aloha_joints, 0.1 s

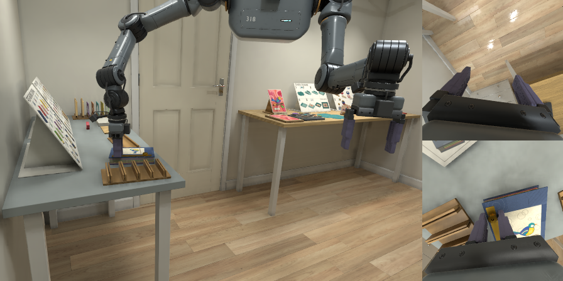R joints 2 68 -41 81 -48 -15 -23, 282 -535 44, 0 0 -100, -96 -28 0, 26. L joints 26 -4 8 80 -27 -107 20, 565 234 228, 0 0 -100, 0 100 0, 94. Torso joints 700. Base. Camera 1256 -82 397, -96 -9 -27, -11 99 6
[0.451, -0.073, 0.146, 1.394, -0.463, -1.862, 0.346, 1.00, 0.027, 1.194, -0.722, 1.414, -0.836, -0.270, -0.397, 0.28, 0.700, 0.000, 0.000, 0.000]

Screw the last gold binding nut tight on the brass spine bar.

[0.451, -0.073, 0.146, 1.394, -0.463, -1.862, 0.346, 1.00, 0.019, 1.200, -0.721, 1.429, -0.832, -0.272, -0.389, 0.00, 0.700, 0.000, 0.000, 0.000]
